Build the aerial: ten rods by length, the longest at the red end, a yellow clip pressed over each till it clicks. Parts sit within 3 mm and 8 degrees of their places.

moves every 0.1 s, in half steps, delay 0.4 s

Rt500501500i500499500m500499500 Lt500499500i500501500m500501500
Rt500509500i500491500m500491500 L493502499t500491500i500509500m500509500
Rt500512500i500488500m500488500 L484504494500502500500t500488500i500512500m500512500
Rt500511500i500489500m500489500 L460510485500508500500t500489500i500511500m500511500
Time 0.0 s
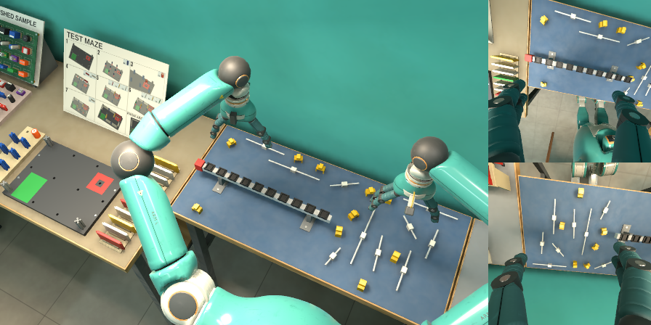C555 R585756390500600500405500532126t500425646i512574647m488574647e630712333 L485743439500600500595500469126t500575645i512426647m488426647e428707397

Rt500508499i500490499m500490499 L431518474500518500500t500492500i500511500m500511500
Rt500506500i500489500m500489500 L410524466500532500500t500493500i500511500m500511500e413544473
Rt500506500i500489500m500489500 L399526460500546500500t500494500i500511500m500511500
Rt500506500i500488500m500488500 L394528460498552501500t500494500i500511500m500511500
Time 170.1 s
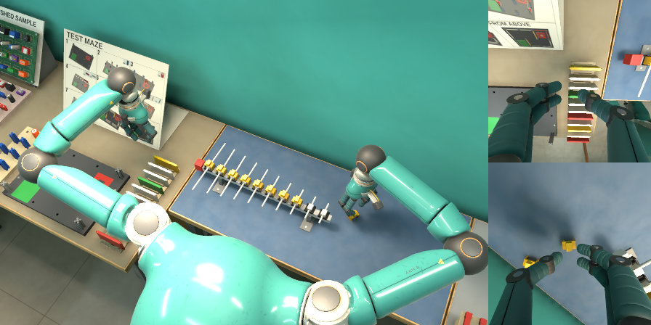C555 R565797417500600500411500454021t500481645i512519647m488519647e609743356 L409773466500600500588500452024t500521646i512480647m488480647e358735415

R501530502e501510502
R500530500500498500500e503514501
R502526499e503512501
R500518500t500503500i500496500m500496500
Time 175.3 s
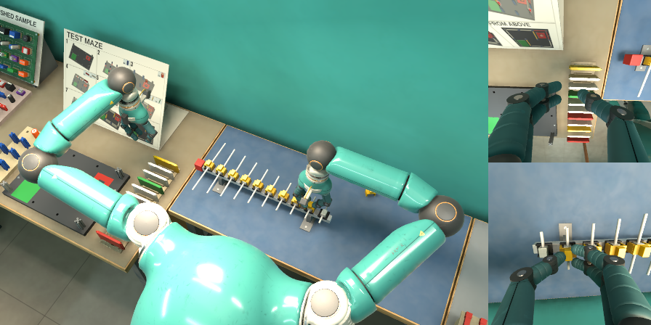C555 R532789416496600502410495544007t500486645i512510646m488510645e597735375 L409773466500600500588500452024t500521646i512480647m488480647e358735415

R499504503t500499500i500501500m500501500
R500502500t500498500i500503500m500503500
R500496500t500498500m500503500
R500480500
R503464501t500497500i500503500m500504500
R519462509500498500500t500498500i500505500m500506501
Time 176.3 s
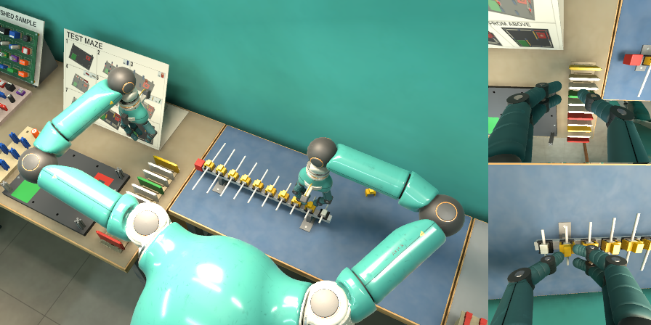C555 R533785416496600502410495544013t500482645i512513646m488513645e597734374 L409773466500600500588500452024t500521646i512480647m488480647e358735415

R606534540500468496500m500501500
R604538541500466496500i500501500
R600540541500466496500
R586536536500466496500
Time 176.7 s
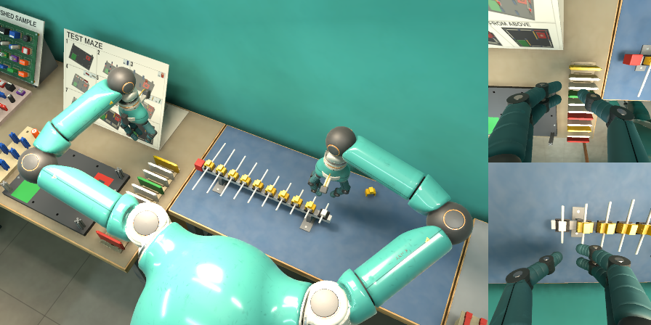C555 R546783422496600502406495535020t500481645i512518646m488518646e601735369 L409773466500600500588500452024t500521646i512480647m488480647e358735415

R570530528502470495500e502508499
R548524518502478495500e502506499
R529518511501486497500e501508502
R511510506
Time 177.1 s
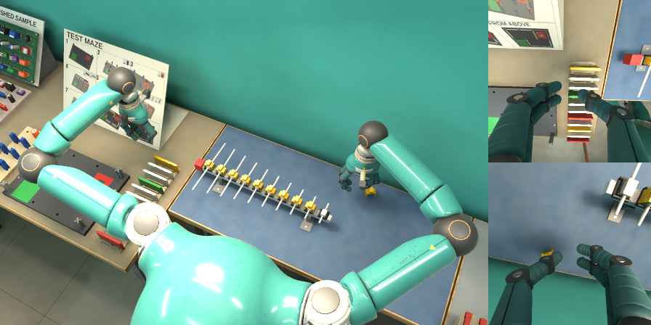C555 R569791431498600500401498512021t500480645i512519646m488519646e604741366 L409773466500600500588500452024t500521646i512480647m488480647e358735415

R503504503
hold
hold
R502514504500498500500
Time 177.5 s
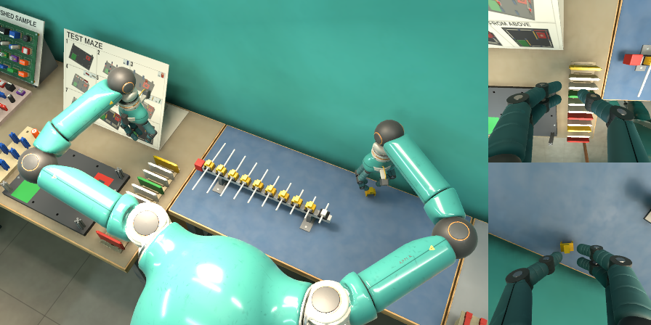C555 R580796435500600500400500495021t500480645i512519646m488519646e605743366 L409773466500600500588500452024t500521646i512480647m488480647e358735415

R502528505500494500500
R502534505
R502530504502498499500
R500524500
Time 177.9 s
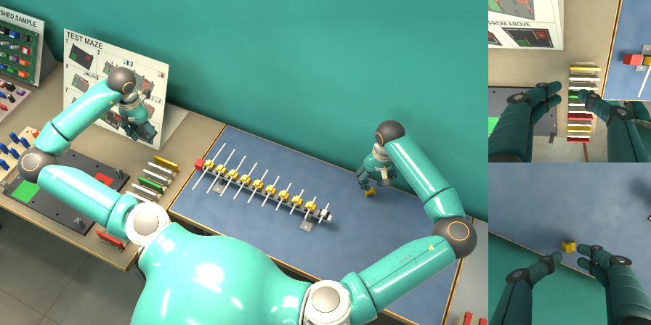C555 R580797436500600500400500494021t500480645i512519646m488519646e605744366 L409773466500600500588500452024t500521646i512480647m488480647e358735415

R500518500t500503500i500496500m500497500
R502510499t500504500m500496500
R500504500i500495500m500496500
R500502500t500504500i500495500m500496500
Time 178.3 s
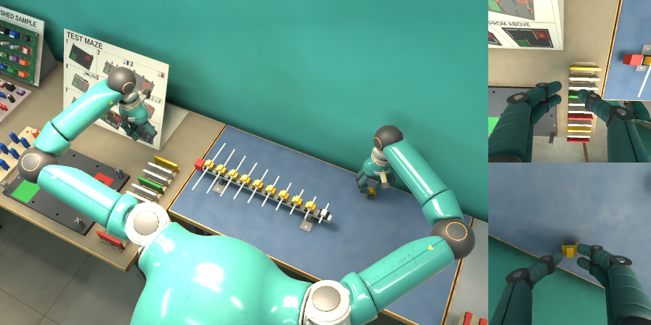C555 R581803437500600500400500491021t500480645i512519646m488519646e605747367 L409773466500600500588500452024t500521646i512480647m488480647e358735415

Rt500504500i500495500m500496500
Ri500495500m500496500
Rt500502499i500498499m500499499
Rt500505498i500495498m500496498
